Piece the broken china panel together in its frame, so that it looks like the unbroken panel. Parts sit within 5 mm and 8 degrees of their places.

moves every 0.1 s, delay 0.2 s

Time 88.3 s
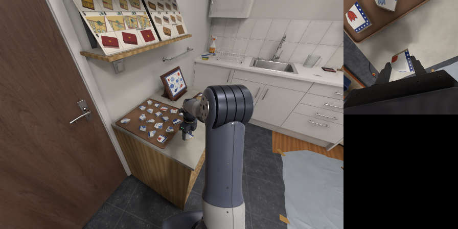C539 R525651378500600500567500575055e533544309

B504448581
B504448582
B504449581
B503451578
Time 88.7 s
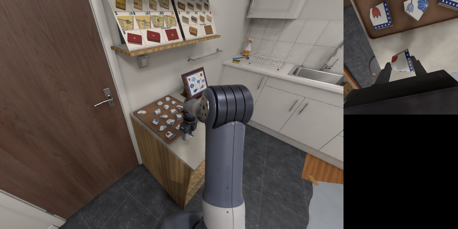C539 R525651378500600500567500575055e533544309

B503453574
B503454573
B503457568
B503459565
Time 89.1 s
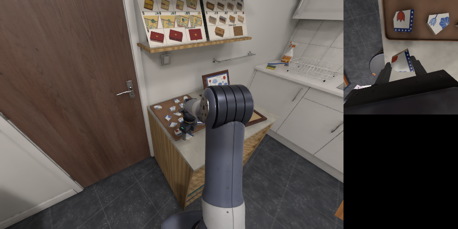C539 R525651378500600500567500575055e533544309

B502462559
B501466554
B501469549
B501472544
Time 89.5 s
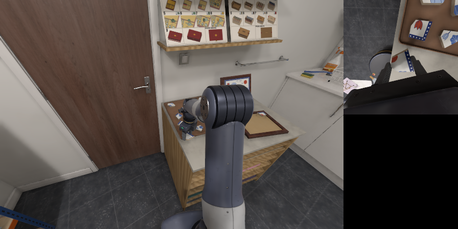C539 R525651378500600500567500575055e532544309

B501476537
B501480531
B501484525
B500489518
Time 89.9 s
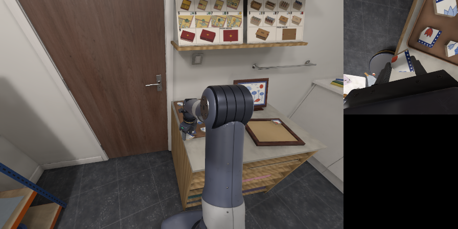C539 R525651378500600500567500575055e532544309

B500493512
B500496505
B500495501
B500489500
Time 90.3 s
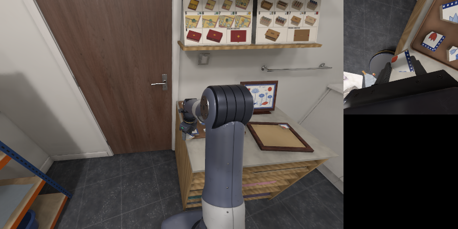C539 R525651378500600500567500575055e532544309

B500480500
B501471500
B501463500
B501456500
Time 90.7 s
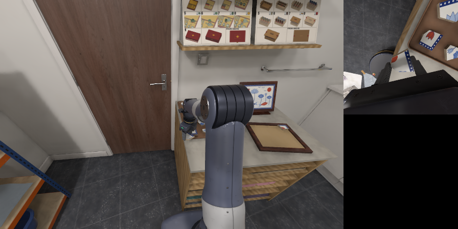C539 R525651378500600500567500575055e534544309

B501450500
B501444500
B501439500
B501435500
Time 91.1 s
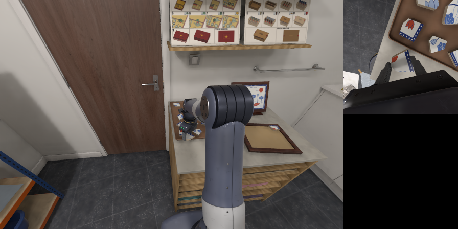C539 R525651378500600500567500574055e536544309

B502433501
B502432501
B502431500
B501432500
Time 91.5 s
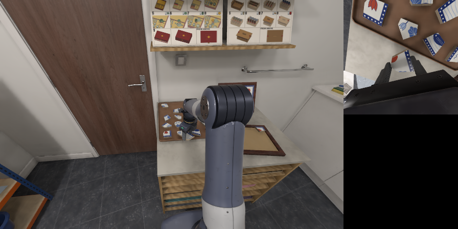C539 R525651378500600500567500575055e536544309

B501435500
B501439500
B501441501
B501447501
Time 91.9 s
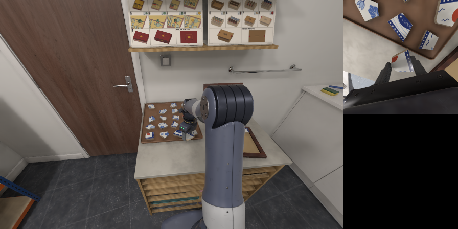C539 R525651378500600500567500575055e536544309

B501453500
B501462500
B501469500
B501477500
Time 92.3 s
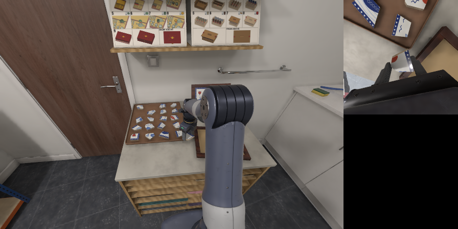C539 R525651378500600500567500575055e534544309

B500486500
hold
hold
hold
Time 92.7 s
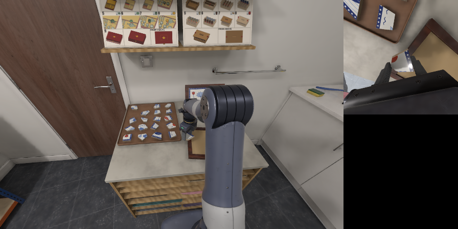C539 R525651378500600500567500575055e532544309

hold
hold
R505499500500502500500
R511499500500505500500
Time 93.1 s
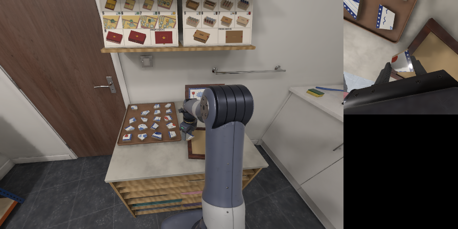C539 R525651378500600500567500575055e532544309

R521500502500509500500
R530500505500512500500
R536499506500515500500
R539498506500518500500
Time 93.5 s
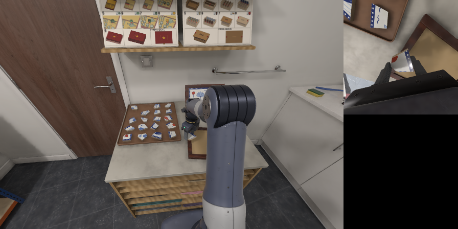C539 R532651379500600500574500568055e536545310

R540499504500519500500
R540500504500518499500
R540500505500518499500
R542500506500519500500
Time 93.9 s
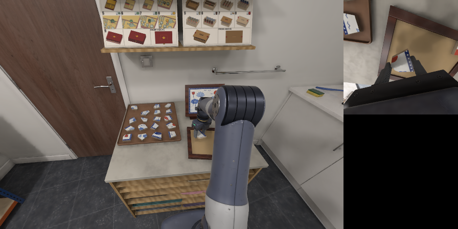C539 R549651382499600500589501545055e543546312

R543501505501519500500
R544502503501518499500
R542504503500518499500
R541506503500518500500
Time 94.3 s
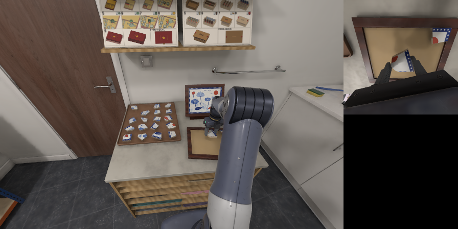C539 R567652384500600500598500518055e551549314

R536507502500513500500
R529508501500507499500
R522509502
R517509502
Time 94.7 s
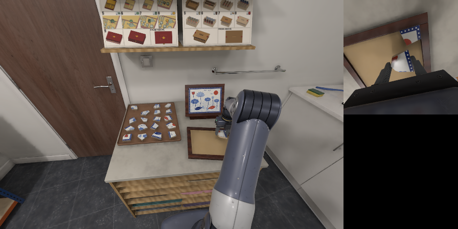C539 R584655386500600500600500496055e559554318

R510507501
R505506500
R503504499
R501502499
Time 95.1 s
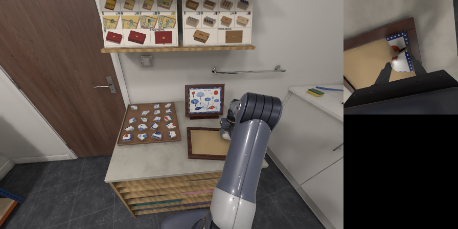C539 R590659387501600500600499495055e562557320

hold
R499500500
hold
R500499499
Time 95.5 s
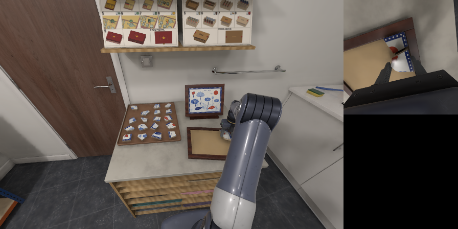C539 R591660387501600500600499495055e562557320

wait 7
R499499499
hold
hold
hold
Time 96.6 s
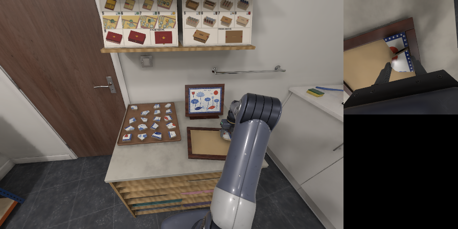C539 R591660386501600500600499495055e562557320

R500500499
R500501500
R500503500500501500500
R500504500
R500504499
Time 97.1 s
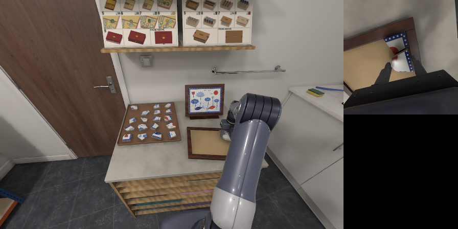C539 R591661387501600500600499494055e562558321

R500504499
R500504499
hold
R500500499
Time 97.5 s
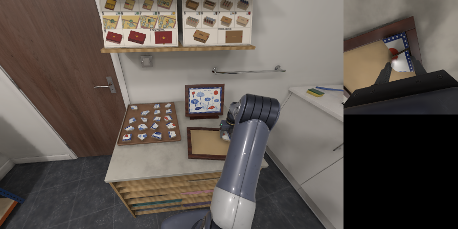C539 R591663387501600500600499494055e562558321

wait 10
R501499500
R502499501
hold
R501500500
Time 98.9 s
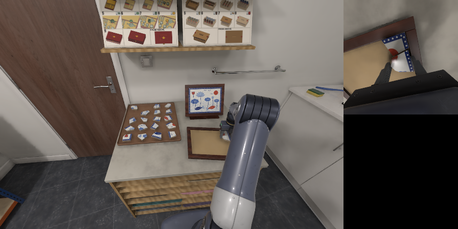C539 R591663387501600500600499494055e563559322

hold
hold
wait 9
R500499499500500500515
R500499499500500500509
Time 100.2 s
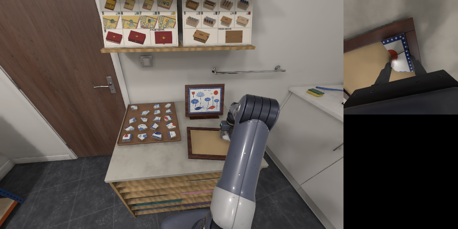C539 R591664387501600500600499494055e563559322

hold
hold
hold
R500497500
R500494500
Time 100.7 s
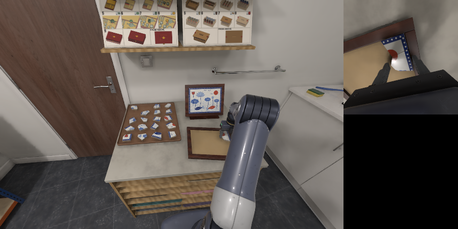C539 R591663387501600500600499494064e563559322

R499489500
R499486499
R500486499
R500489499
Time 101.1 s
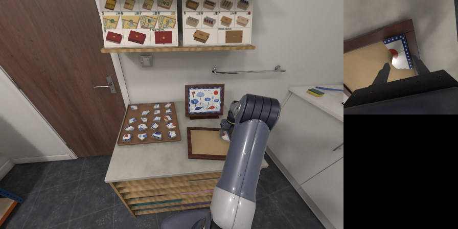C539 R591659388501600500600499494064e562558321

R500493499
R500496499
hold
hold
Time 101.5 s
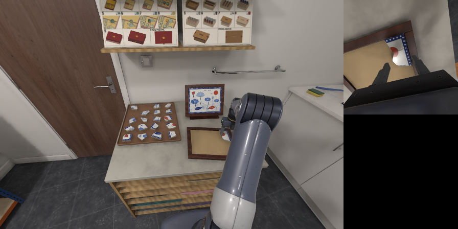C539 R591656387501600500600499494064e562556319

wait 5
R500498499500500500509
R499497499
R495495498500498500500
R490493496500496500500
R482492495501495500500
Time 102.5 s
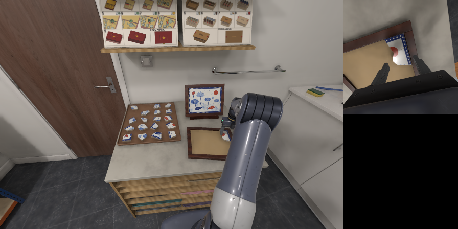C539 R591655387501600500600499494073e561556319

R474491494500494500500
R464491493500491500500
R456493491500489501500
R452495491500488501500
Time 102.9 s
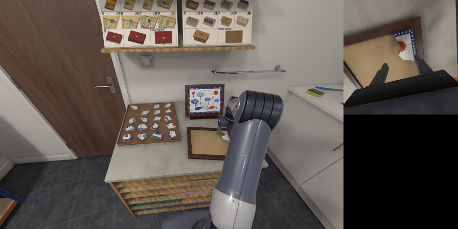C539 R582652385501600500600499503073e555551315

R451498491500487500500
R452500492500487500500
R452501493500488500500
R452500493500488500500
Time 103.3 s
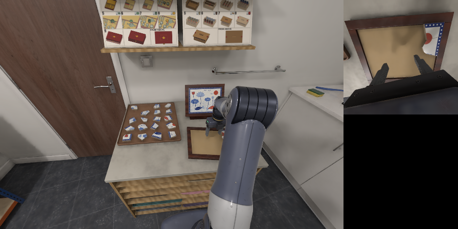C539 R561651382501600500597499522073e546546311

R451500492500488501500
R451499490500488501500
R451499489500488501500
R456498490500489500500
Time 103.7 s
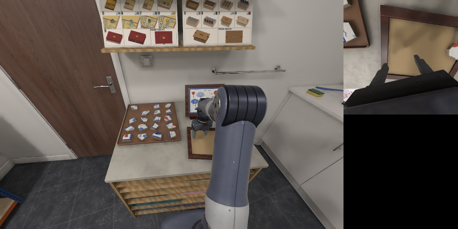C539 R539651379501600500592499540073e537544308

R463498492500490500500
R470499494500492501500
R476499497500494501500
R483499498500496500500
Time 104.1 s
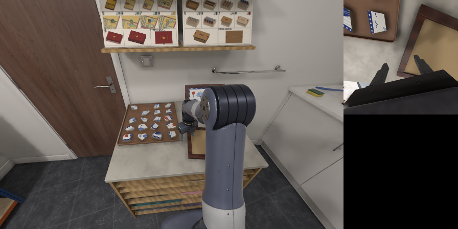C539 R521651375501600501584499554073e530543306

R488499498500497500500
R494500499500498501500
R498500500
hold
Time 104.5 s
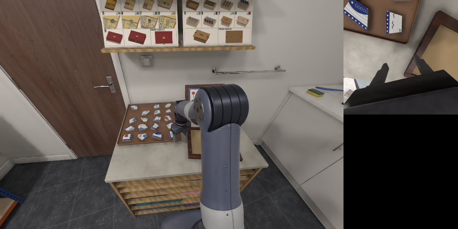C539 R514650374501600501581499559073e527543306

R500499499
hold
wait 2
B500505500
B500513500
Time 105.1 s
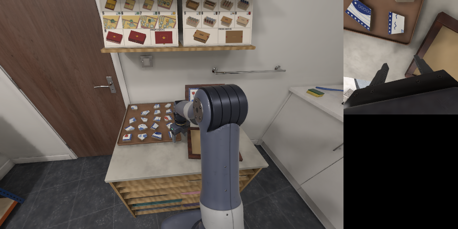C539 R513651374500600501580500559073e527543306

B499522500
B499531500
B499540500
B499547500
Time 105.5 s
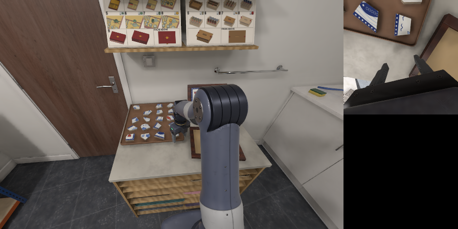C539 R513651374500600501580500559073e527543306

B498554501
B498558501
B498562500
B498566500
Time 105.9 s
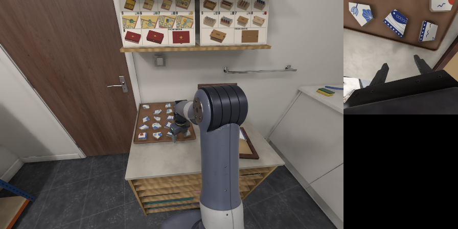C539 R513650374500600501580500559073e527543306

B498568500
B498569501
B498567501
B499565500
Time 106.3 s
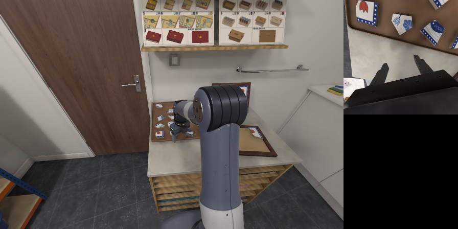C539 R513651374500600501580500559073e528543306

B499563500
B498558500
B498552500
B499546501
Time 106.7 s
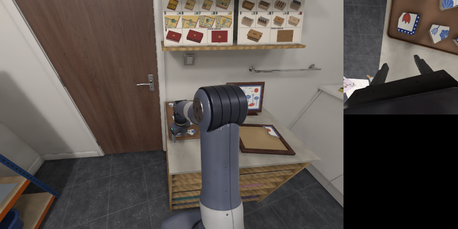C539 R513651374500600501580500559073e528543306

B499539501
B499530500
B499521500
B500512500
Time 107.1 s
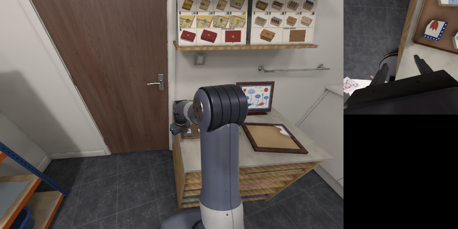C539 R513650374500600501580499559073e528543306

B500505499
B500503495
B500506489
B500511482
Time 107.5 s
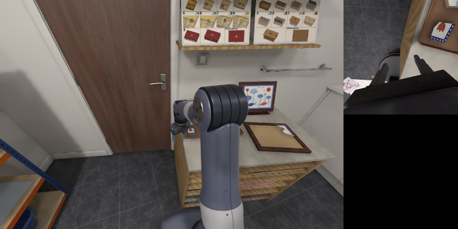C539 R513651374500600501580500559073e527543306

B500516475
B501520469
B501524463
B501528456
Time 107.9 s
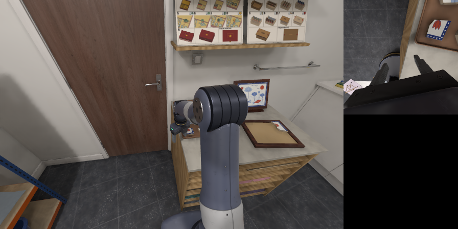C539 R513650374500600501580500559073e527543306

B501531451
B502534447
B502538441
B502542435
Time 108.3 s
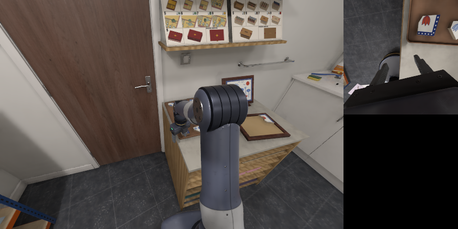C539 R513650374500600501580500559073e527543306

B503544432
B503546428
B503547426
B504550422
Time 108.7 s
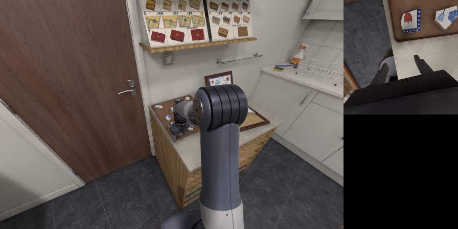C539 R513650374500600501580500559073e528543306

B504552419
B504553417
B504552418
B504553417
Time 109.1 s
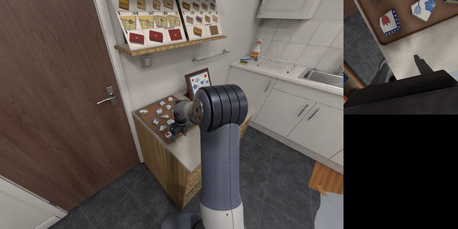C539 R513650374500600501580500559073e527543306

B504553417
B504553417
B504552418
B504551421
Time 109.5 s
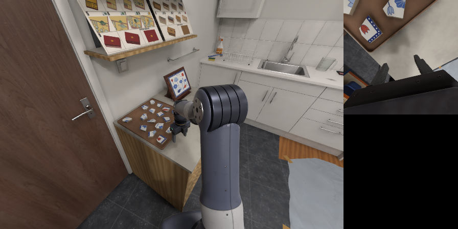C539 R513650374500600501580500559073e527543306

B504551421
B503548425
B503545428
B503544430
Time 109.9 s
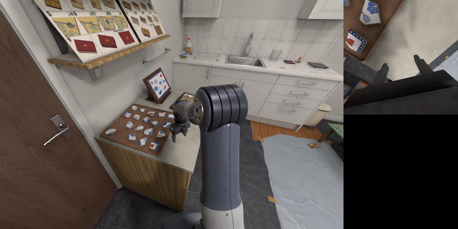C539 R513650374500600501580500559073e528543306

B502541437
B502539439
B502535444
B502532449
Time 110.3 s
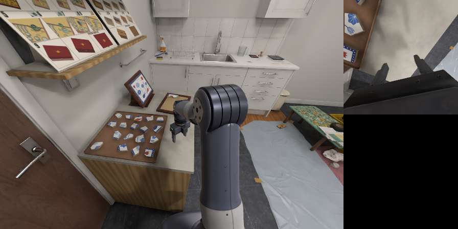C539 R513650374500600501580500559073e528543306

B501528457
B501525462
B500521467
B500516475
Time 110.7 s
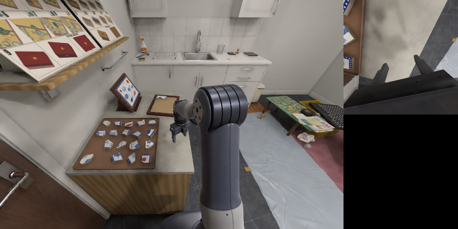C539 R513650374500600501580500559073e527543306

B500513480
B500509487
B500504494
B501504499
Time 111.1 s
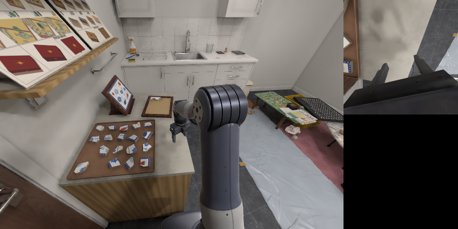C539 R513651374500600501580500559073e528543306

B501512500
B501525500
B501536500
B501545500
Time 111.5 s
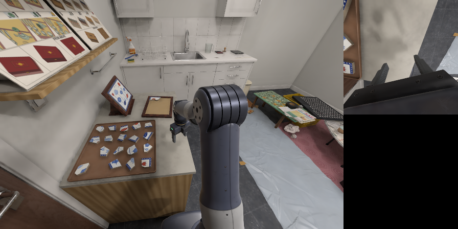C539 R513651374500600501580500559073e526543306

B502552499
B502560499
B502563500
B502564500
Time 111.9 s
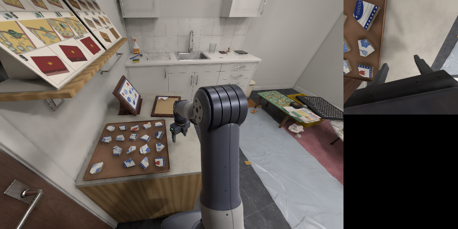C539 R513651374500600501580500559073e527543306

B503564499
B503560499
B502555500
B501549500
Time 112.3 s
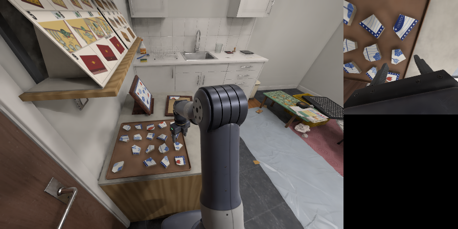C539 R513651374500600501580500559073e528543306

B501542500
B501530500
B501519500
hold
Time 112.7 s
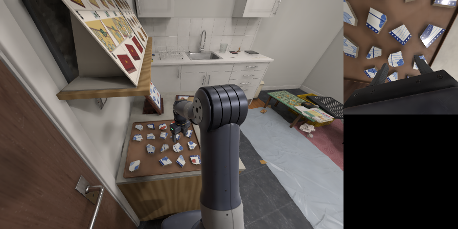C539 R514650374500600501580499559073e528543306

hold
hold
hold
hold
